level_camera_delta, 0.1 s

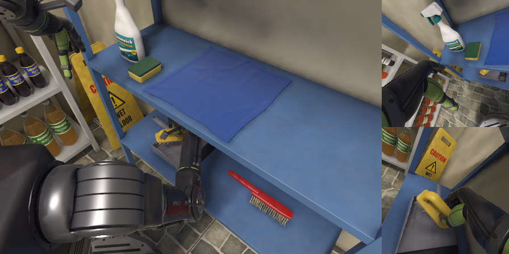R -106 795 694, -11 98 18, -47 -21 86, 17, tips 15 30 124, 21 62 126, 4 62 125, -12 63 122, -27 59 109. L -305 333 534, 0 100 0, 6 0 -100, 96, tips 15 12 123, 21 -106 124, 4 -106 125, -13 -107 122, -28 -104 102. Camera 938, -4 74 67, 100 5 0

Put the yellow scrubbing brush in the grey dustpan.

R504515527497500498497t500503500i500499500m500500499r500499499l500500500 L500500500500500500500
